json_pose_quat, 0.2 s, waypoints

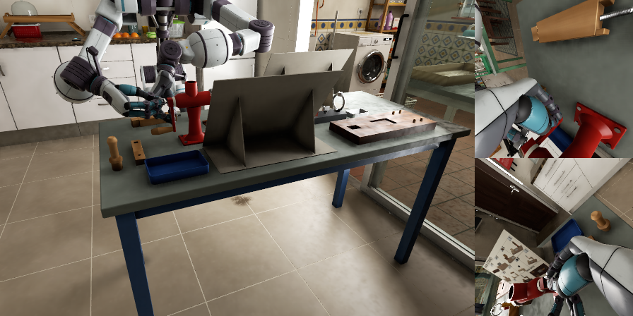R 819 -189 934, -3 98 -20, 85 -8 -52, 0, tips 21 45 153, 33 65 155, 8 65 154. L 788 -140 863, 85 20 -49, 10 85 52, 0, tips 22 -58 150, 35 -64 154, 6 -56 150. Base. Camera 1776 -312 1230, -81 35 -47, 39 92 1
{"right": {"position": [0.819, -0.189, 0.934], "rotation": [0.559, -0.670, -0.386, -0.299], "gripper": 0.000, "thumb": [0.021, 0.045, 0.153], "index": [0.033, 0.065, 0.155], "middle": [0.008, 0.065, 0.154]}, "left": {"position": [0.788, -0.140, 0.863], "rotation": [0.458, 0.175, 0.845, 0.213], "gripper": 0.000, "thumb": [0.022, -0.058, 0.150], "index": [0.035, -0.064, 0.154], "middle": [0.006, -0.056, 0.150]}, "base": [0.000, 0.000, 0.000]}

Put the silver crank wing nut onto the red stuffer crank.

{"right": {"position": [0.819, -0.189, 0.930], "rotation": [0.606, -0.630, -0.363, -0.323], "thumb": [0.023, 0.071, 0.142], "index": [0.030, 0.050, 0.148], "middle": [0.007, 0.053, 0.147]}, "left": {"position": [0.790, -0.140, 0.862], "rotation": [0.457, 0.175, 0.846, 0.213], "thumb": [0.026, -0.081, 0.139], "index": [0.030, -0.049, 0.148], "middle": [0.007, -0.049, 0.146]}}
